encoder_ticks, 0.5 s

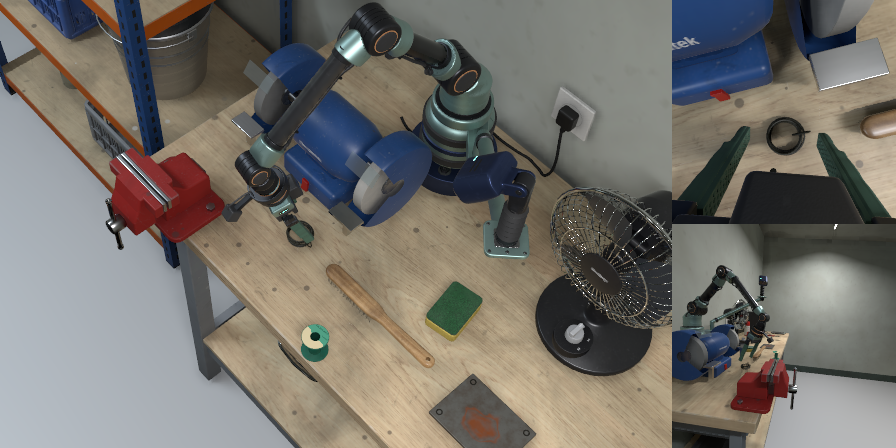R joints -35 39 98 66 -170, 290 205 64, -31 -22 -92, -44 90 -7, 74. Camera 221 1252 1619, 0 -56 -83, -100 -5 3
1647,2487,3162,2799,113,74

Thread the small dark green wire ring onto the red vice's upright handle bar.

1649,2535,3147,2766,111,74
